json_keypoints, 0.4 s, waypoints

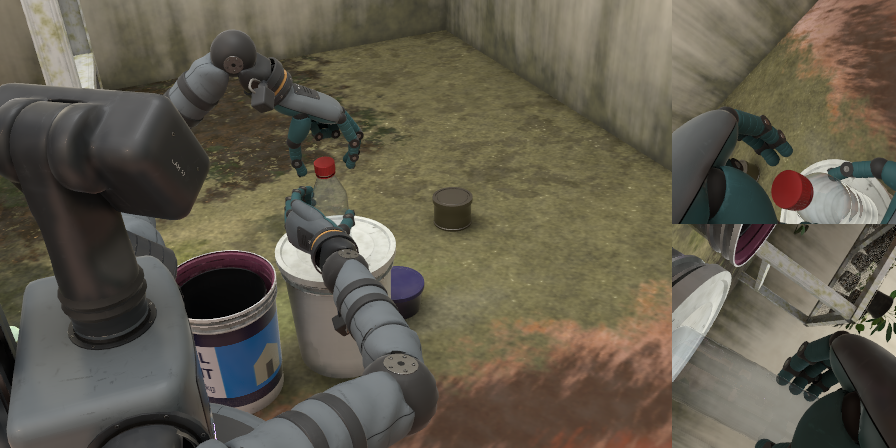R 360 401 338, 61 78 -9, -79 62 0, 50, tips 15 15 124, 21 80 125, 4 80 126, -12 80 122, -27 75 109. L 362 398 428, 4 9 -99, -100 4 -4, 59, tips 15 -10 124, 23 -84 125, 6 -83 125, -10 -40 66, -21 -39 59. Camera 132 -583 927, 20 83 -52, 95 -28 -9
{"right": {"points": [286.3, 307.1, 349.4, 387.6, 379.5, 338.2, 332.7, 422.6, 338.0], "thumb": [15.2, 15.0, 124.3], "index": [20.9, 79.8, 125.1], "middle": [3.7, 79.7, 125.7], "ring": [-12.2, 79.9, 121.6], "little": [-27.2, 74.9, 108.8]}, "left": {"points": [356.9, 386.9, 547.5, 322.4, 399.9, 426.8, 400.9, 396.4, 429.5], "thumb": [14.9, -9.9, 124.4], "index": [23.3, -83.7, 125.4], "middle": [6.3, -83.5, 125.3], "ring": [-10.0, -40.3, 65.9], "little": [-21.4, -39.3, 59.4]}}

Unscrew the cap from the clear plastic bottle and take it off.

{"right": {"points": [286.7, 307.0, 349.2, 382.0, 384.0, 338.1, 339.0, 417.8, 337.8], "thumb": [14.3, 41.9, 118.3], "index": [20.9, 64.8, 123.0], "middle": [3.9, 71.2, 124.1], "ring": [-11.6, 76.0, 121.0], "little": [-27.2, 74.8, 108.8]}, "left": {"points": [355.4, 381.1, 547.3, 327.4, 395.6, 427.1, 392.5, 395.3, 429.5], "thumb": [14.9, -17.3, 124.4], "index": [23.3, -75.5, 125.5], "middle": [6.3, -76.8, 125.3], "ring": [-10.1, -40.4, 65.7], "little": [-21.0, -39.3, 58.7]}}
